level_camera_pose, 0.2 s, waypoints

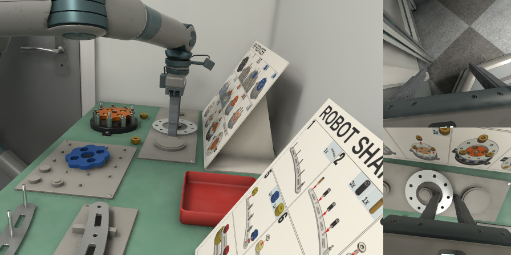R -24 350 918, 0 100 0, -5 0 -100, 42. L -389 920 1063, 44 89 -12, -25 -1 -97, 128. Camera 1218, 3 35 94, 100 -8 0
R494587479500600500495500400042 L403730516544589488475499403128

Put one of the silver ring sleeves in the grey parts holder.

R494586479
